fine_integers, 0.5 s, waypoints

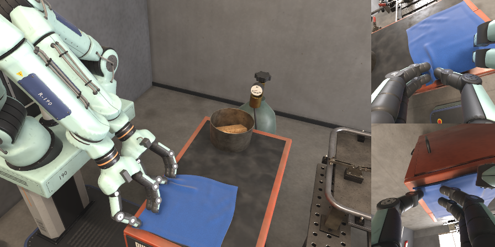R 515 -206 28, 49 0 -87, 26 96 15, 35, tips 0 -34 177, 15 24 178, -15 23 178. L 506 -63 24, 64 5 -76, -18 -96 -22, 6, tips 0 13 172, 15 -15 175, -15 -16 175. Camera 827 -611 701, -34 73 -59, 91 42 0
51533,-20589,2751,3933,26086,1077,3494,0,-3389,17735,1517,2425,17771,-1517,2286,17776,50624,-6318,2446,-27927,3729,-10100,625,0,1305,17155,1517,-1504,17464,-1517,-1635,17470

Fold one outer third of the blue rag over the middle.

51306,-19597,2162,4841,26037,1521,1994,0,-3669,17673,1517,1670,17764,-1517,1546,17777,50682,-7022,2224,-27683,4603,-9871,57,0,804,17074,1517,-961,17395,-1517,-761,17404
